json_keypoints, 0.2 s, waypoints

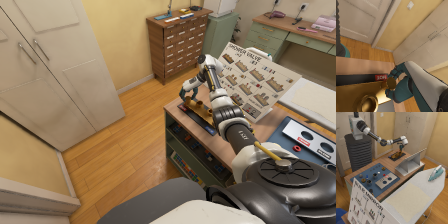R 536 -389 67, 0 0 -100, 34 94 0, 28, tips 15 25 124, 24 68 125, 6 68 125, -10 40 64, -21 39 58. Base. Head -25 50. Camera 67 -38 642, 57 -27 -77, -42 -91 0
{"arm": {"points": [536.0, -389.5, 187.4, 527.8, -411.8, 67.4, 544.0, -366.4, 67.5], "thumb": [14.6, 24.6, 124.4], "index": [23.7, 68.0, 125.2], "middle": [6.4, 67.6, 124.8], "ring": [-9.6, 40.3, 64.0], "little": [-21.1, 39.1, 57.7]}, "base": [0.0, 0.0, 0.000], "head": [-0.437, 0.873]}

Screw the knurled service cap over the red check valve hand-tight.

{"arm": {"points": [536.0, -389.2, 187.4, 525.5, -401.9, 67.4, 545.7, -376.3, 67.4], "thumb": [17.9, 54.2, 113.9], "index": [21.6, 52.4, 120.7], "middle": [5.2, 54.1, 120.1], "ring": [-9.6, 40.3, 61.1], "little": [-20.1, 39.6, 54.8]}, "base": [0.1, 0.0, 0.000], "head": [-0.435, 0.873]}
